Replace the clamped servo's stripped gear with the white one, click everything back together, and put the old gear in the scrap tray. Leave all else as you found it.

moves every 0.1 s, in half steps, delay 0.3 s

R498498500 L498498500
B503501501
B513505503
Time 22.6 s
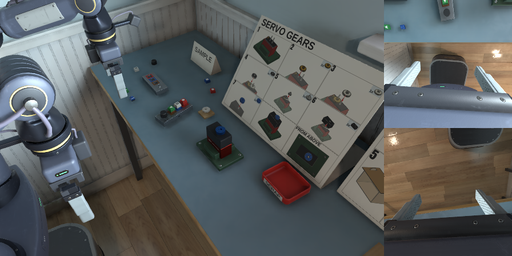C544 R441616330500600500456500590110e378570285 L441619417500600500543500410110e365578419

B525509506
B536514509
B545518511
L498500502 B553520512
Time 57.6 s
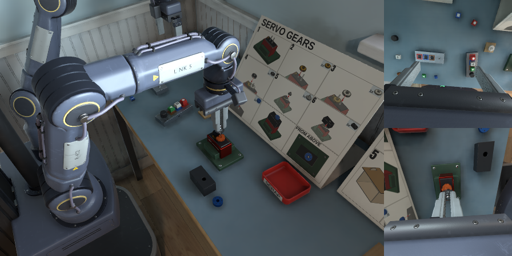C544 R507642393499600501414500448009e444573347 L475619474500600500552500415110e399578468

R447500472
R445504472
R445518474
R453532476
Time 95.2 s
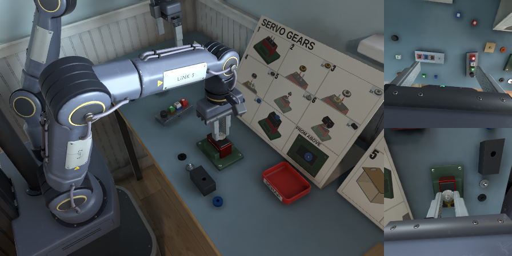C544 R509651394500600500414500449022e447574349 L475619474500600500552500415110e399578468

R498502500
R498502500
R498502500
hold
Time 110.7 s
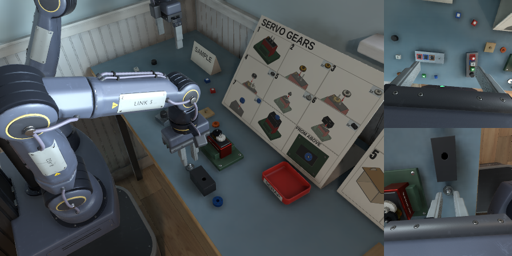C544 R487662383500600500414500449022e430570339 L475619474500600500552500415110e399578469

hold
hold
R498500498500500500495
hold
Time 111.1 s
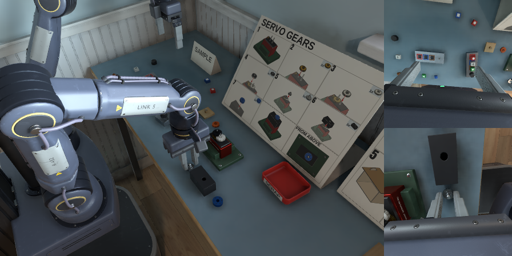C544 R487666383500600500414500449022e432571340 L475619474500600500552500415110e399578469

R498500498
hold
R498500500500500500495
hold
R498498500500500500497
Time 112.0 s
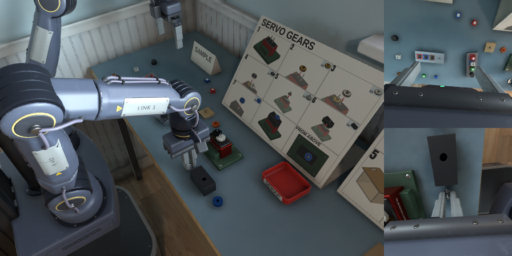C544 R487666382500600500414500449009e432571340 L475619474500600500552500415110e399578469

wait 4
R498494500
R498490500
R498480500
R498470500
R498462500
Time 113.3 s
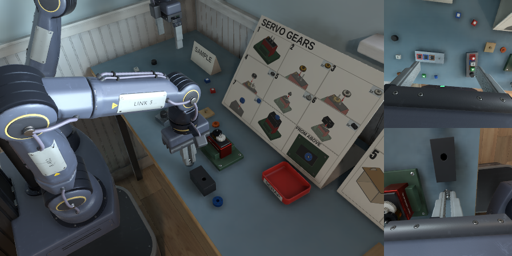C544 R486659382500600500414500449009e428570339 L475619474500600500552500415110e399578469

R529448517
R539454520500496500500
R543464524
R545478526
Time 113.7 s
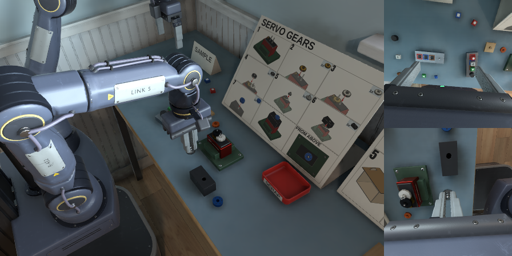C544 R490647384500600500415500448009e430570339 L475619474500600500552500415110e399578469

R549490526500498498500
R545498524
R539504520
R527512515
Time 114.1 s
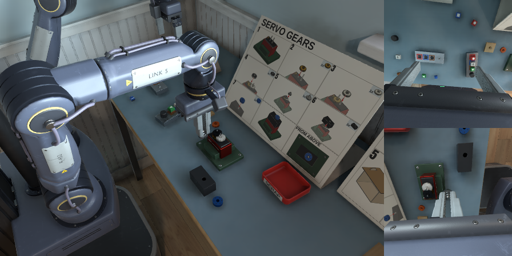C544 R500640390500600500416500446009e439572344 L475619474500600500552500415110e399578469

R516518509500500500500
R506514504
R500510500
R498504500
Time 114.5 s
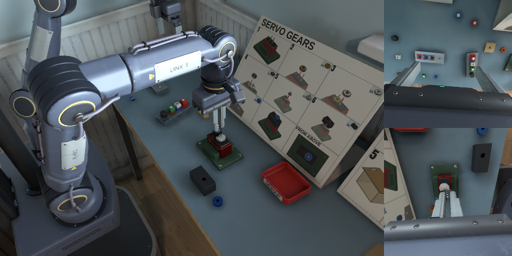C544 R508643394500600500416500446009e445573348 L475619474500600500552500415110e399578468

hold
hold
hold
R498500500
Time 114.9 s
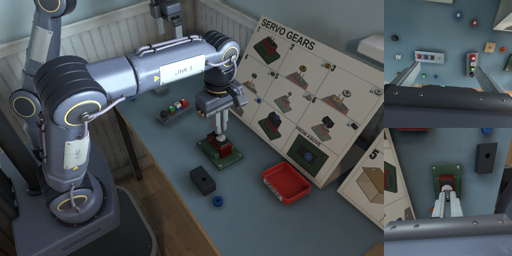C544 R508645394500600500416500446009e446574349 L475619474500600500552500415110e399578468

hold
R500500500
R500500500
hold
hold
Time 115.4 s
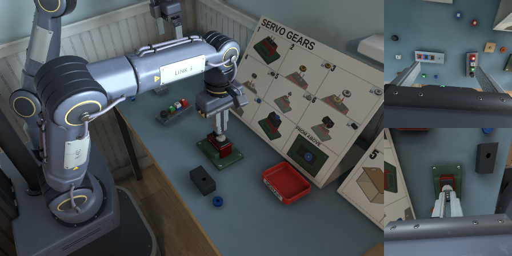C544 R508645394500600500416500446009e446574349 L475619474500600500552500415110e399578468

hold
R498500500
hold
R498500500
R496502500
hold
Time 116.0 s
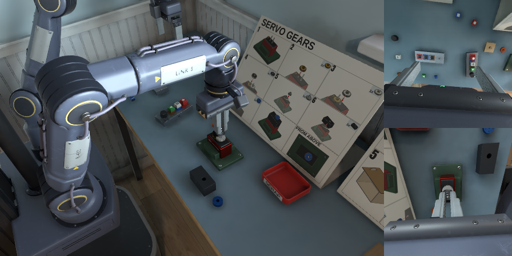C544 R509645394500600500416500446009e446574349 L475619474500600500552500415110e399578468

R498500500
R498502500
hold
R498502500
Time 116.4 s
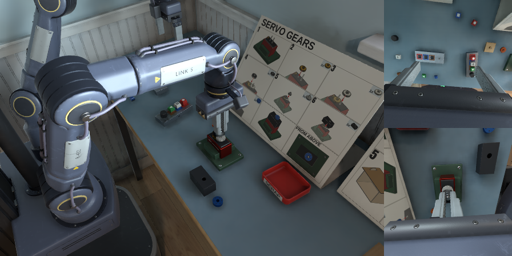C544 R509646394500600500416500446009e446574349 L475619474500600500552500415110e399578468

R498502500
R498502500
R498502500
R498502500
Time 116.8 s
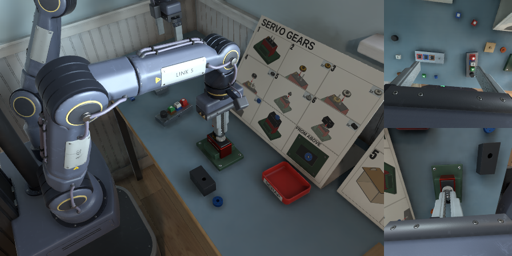C544 R509647394500600500416500446009e446574349 L475619474500600500552500415110e399578468

R498502500
hold
R498502500
hold
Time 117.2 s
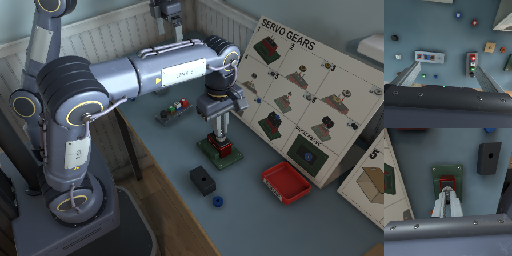C544 R509648394500600500416500446009e446574349 L475619474500600500552500415110e399578468

R498498500
hold
hold
hold
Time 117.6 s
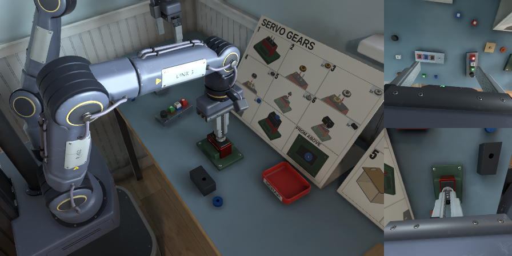C544 R509648394500600500416500446009e447574349 L475619474500600500552500415110e399578468

hold
hold
R498498500500500500517
hold
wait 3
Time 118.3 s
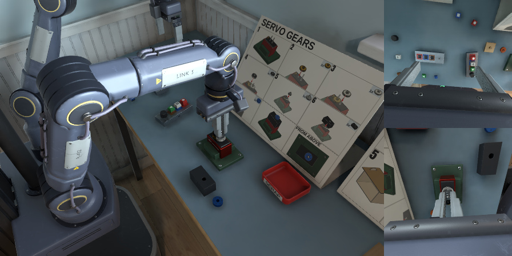C544 R509648394500600500416500446009e447574349 L475619474500600500552500415110e399578468

hold
R498494500
R498488500
R496480500500500498503
R496472500500500498507
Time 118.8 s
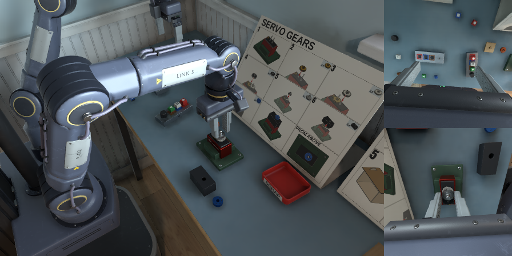C544 R509648394500600500416500446026e447574349 L475619474500600500552500415110e399578468

R492468490500500500500
R487468481500500500512
R479478467
R472492457500502500506
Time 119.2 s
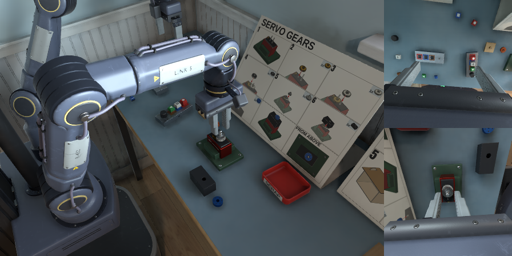C544 R508643394500600500416500446026e445573348 L475619474500600500552500415110e399578468

R468502447
R465508443500502500505
R467520443498502500500
R470532447498502500503
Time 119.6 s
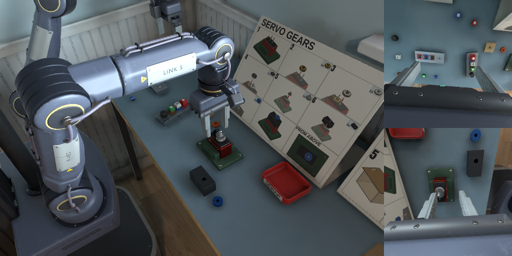C544 R504640386500600500416501447044e437571343 L475619474500600500552500415110e399578469

R474538451
R476542457500502500500
R485550471
R491552486500502500500
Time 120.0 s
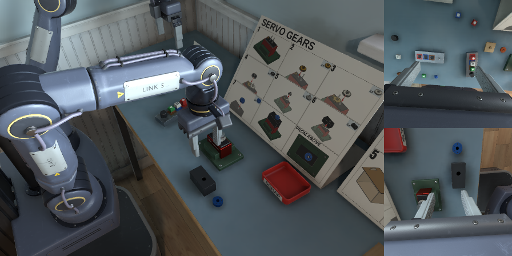C544 R497645374500600500415500448052e428570338 L475619474500600500552500415110e399578469

R496552496
R498546500
R498536500
R498528500
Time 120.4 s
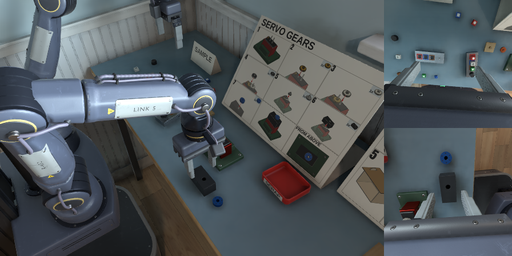C544 R495655369500600500414500449052e428570338 L475619474500600500552500415110e399578469

R498518500
R498510500
R498504500
hold
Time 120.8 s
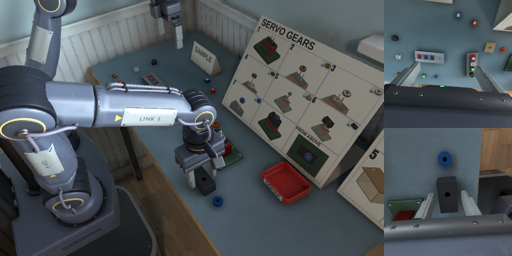C544 R495664368500600500414500449052e431571339 L475619474500600500552500415110e399578469

hold
hold
R498498502500500500490
hold
